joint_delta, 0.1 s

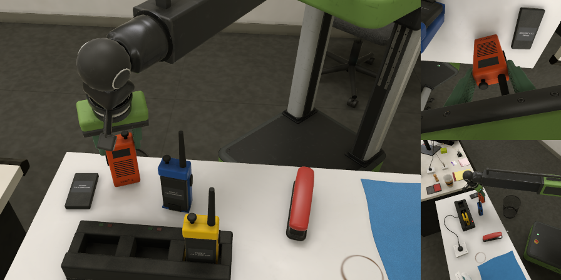R joints -14 328 -18 -102 125, 838 115 906, -14 -34 -93, 92 -39 1, 56. Torso joints 645. Camera 1072 664 1453, -47 -56 -68, -76 64 1

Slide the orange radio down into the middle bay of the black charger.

R500500500500500490 T515
